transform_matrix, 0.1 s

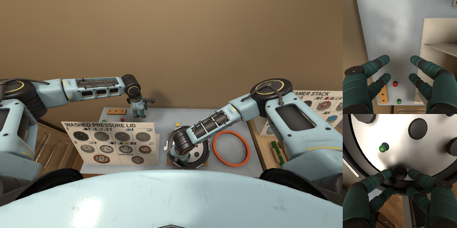R 224 -36 91, -7 4 -100, -48 -88 0, 26, tips 19 -21 131, 19 21 131, -19 20 131, -19 -19 131. L 459 171 156, 0 0 -100, -100 3 0, 34, tips 18 25 131, 19 -25 131, -19 -25 131, -19 25 131. Base. Head 0 60. Camera 120 1 731, 49 0 -87, 0 -100 0
right matrix: 0.874 -0.482 -0.069 0.224 -0.480 -0.876 0.040 -0.036 -0.080 -0.002 -0.997 0.091; gripper: 0.026; thumb: 0.019 -0.021 0.131; index: 0.019 0.021 0.131; middle: -0.019 0.020 0.131; ring: -0.019 -0.019 0.131
left matrix: -0.030 -1.000 0.000 0.459 -1.000 0.030 0.003 0.171 -0.003 0.000 -1.000 0.156; gripper: 0.034; thumb: 0.018 0.025 0.131; index: 0.019 -0.025 0.131; middle: -0.019 -0.025 0.131; ring: -0.019 0.025 0.131
base: 0.000 0.000 0.000
head: -0.001 1.052

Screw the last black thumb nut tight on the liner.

right matrix: 0.994 -0.060 -0.086 0.222 -0.060 -0.998 0.005 -0.045 -0.086 0.000 -0.996 0.090; gripper: 0.008; thumb: 0.019 -0.015 0.130; index: 0.019 0.014 0.130; middle: -0.019 0.014 0.130; ring: -0.019 -0.013 0.130
left matrix: -0.030 -1.000 0.001 0.460 -1.000 0.030 0.003 0.171 -0.004 -0.001 -1.000 0.156; thumb: 0.018 0.026 0.131; middle: -0.019 -0.024 0.131
